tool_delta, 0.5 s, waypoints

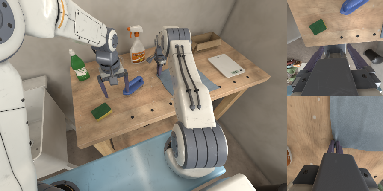R 105 660 686, 3 100 2, 45 0 -89, 6. L -114 458 361, 0 100 0, 93 0 37, 80. Camera 1555, 0 80 60, 100 0 0

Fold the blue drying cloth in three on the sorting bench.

R499502504499500500501 L500500500
